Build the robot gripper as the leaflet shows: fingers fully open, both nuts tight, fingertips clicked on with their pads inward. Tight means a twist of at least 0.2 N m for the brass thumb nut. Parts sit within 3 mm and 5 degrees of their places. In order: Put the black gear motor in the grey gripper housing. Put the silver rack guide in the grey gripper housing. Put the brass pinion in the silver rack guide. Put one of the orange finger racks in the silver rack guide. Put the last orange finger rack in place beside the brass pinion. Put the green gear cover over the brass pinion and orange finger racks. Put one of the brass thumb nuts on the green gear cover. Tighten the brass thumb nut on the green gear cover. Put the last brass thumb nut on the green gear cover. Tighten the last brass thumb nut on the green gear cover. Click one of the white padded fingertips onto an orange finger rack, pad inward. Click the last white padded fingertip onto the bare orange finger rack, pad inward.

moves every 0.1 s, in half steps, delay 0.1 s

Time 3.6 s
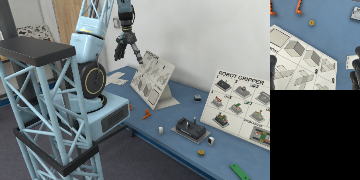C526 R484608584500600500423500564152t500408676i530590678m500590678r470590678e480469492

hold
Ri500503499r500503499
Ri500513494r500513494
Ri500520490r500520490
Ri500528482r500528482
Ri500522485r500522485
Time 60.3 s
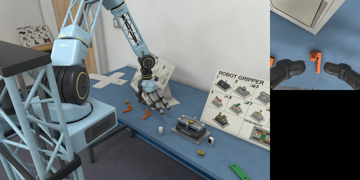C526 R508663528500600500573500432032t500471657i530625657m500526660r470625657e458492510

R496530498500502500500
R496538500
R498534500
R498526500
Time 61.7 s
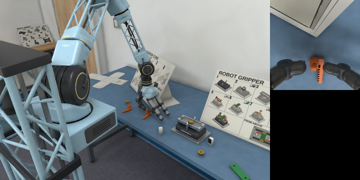C526 R508673528500600500573500431027t500473657i530625657m500524660r470625657e463498514

Rm500495500
Rt500503500m500495500
Rt500503500m500495500
Rt500504500m500495500
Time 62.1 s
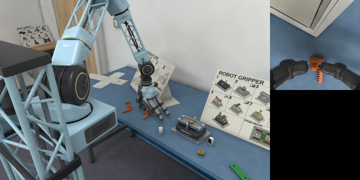C526 R508673528500600500573500431018t500476658i530625657m500518660r470625657e463498514

Rt500504500m500495500
Rt500504500m500495500
Rt500499500m500499500
Rt500502498i500499501m500496497r500498501
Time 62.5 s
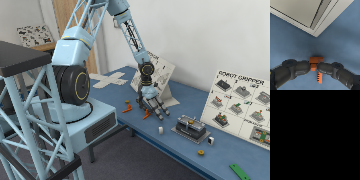C526 R508673528500600500573500431011t500479658i530625657m500514661r470625657e463498514

R500498498i500496503m500495497r500496504
R498494498t500504498i500495504m500494497r500494505
R498486498i500495504r500493506
R498478500t500505498i500492506m500493497r500493506
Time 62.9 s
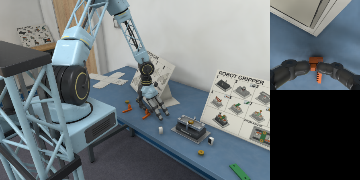C526 R507672528500600500573500431010t500479658i530620661m500513660r470620661e463497513

R500472500i500492506r500493505
R500468500t500506497i500492506m500492496r500494504e475482492
R502476500t500507497i500492505m500490495r500497502e476486494
R500488500i500492505r500494504e488494499
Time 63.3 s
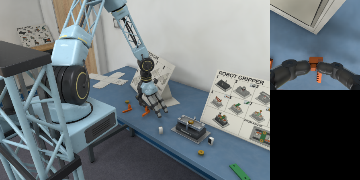C526 R507666528500600500573500431010t500479658i530612667m500513660r470612667e460494511

Rt500508496i500492505m500489494r500493505e496498500
Ri500492505m500488494
Ri500492504m500487493r500495503
R504492498500496500500
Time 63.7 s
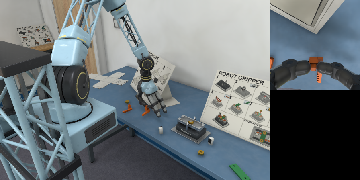C526 R507665528500600500573500431010t500480658i530603673m500513661r470606671e458493511

R509478493498490500500i500496502r500498501
R523468482498478500500i500496502r500497501
R543468469496458502500
R564470453496440502500r500496502
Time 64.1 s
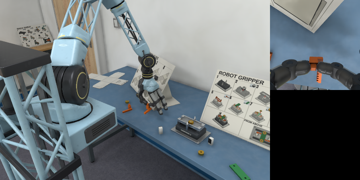C526 R510661526500600499580499440010t500480658i530597675m500513661r470602673e458490509

R577466442496426502500r500495502
R582464432496418500500
R588466429496416500500
R588476425496418500500r500497501
